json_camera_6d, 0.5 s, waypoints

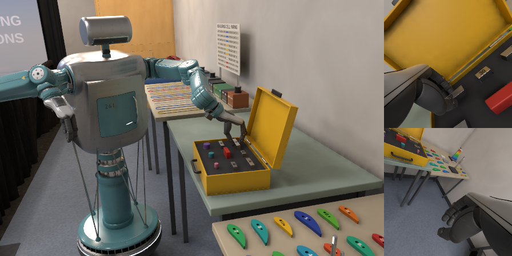R -413 29 1092, 5 94 33, 66 22 -72, 16, tips 15 31 125, 22 62 126, 4 62 125. L 172 54 1248, 15 93 32, -97 19 -11, 9, tips 16 -33 124, 21 -57 125, 4 -58 125. Base. Camera 1347, -5 -94 -33
{"right": {"position": [-0.413, 0.029, 1.092], "rotation": [0.746, -0.251, 0.616, 0.664, 0.215, -0.716], "gripper": 0.016, "thumb": [0.015, 0.031, 0.125], "index": [0.022, 0.062, 0.126], "middle": [0.004, 0.062, 0.125]}, "left": {"position": [0.172, 0.054, 1.248], "rotation": [0.165, 0.298, -0.940, -0.975, 0.195, -0.109], "gripper": 0.009, "thumb": [0.016, -0.033, 0.124], "index": [0.021, -0.057, 0.125], "middle": [0.004, -0.058, 0.125]}, "base": [0.000, 0.000, 0.000]}

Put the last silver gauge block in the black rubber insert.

{"right": {"position": [-0.413, 0.029, 1.093], "rotation": [0.738, -0.250, 0.626, 0.673, 0.213, -0.708], "gripper": 0.016, "thumb": [0.015, 0.032, 0.125], "index": [0.022, 0.062, 0.126], "middle": [0.003, 0.063, 0.125]}, "left": {"position": [0.176, 0.058, 1.249], "rotation": [0.167, 0.297, -0.940, -0.984, 0.117, -0.137], "gripper": 0.000, "thumb": [0.018, -0.048, 0.119], "index": [0.020, -0.046, 0.121], "middle": [0.004, -0.054, 0.123]}, "base": [0.000, 0.000, 0.000]}
